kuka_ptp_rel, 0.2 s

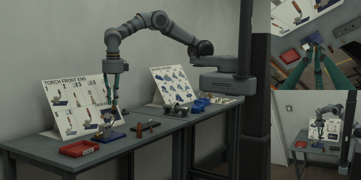R joints -14 -47 53 65 -20 72 -154, 444 449 1017, 0 0 -100, 26 -97 0, 19. Torso joints 872. Base. Camera -574 1620 1306, 60 -79 -15, -80 -61 0

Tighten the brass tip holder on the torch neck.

PTP_REL {A1 -0.02, A2 0.06, A3 0.04, A4 -0.07, A5 0.02, A6 0.06, A7 -0.20}
GRIP(0.0)
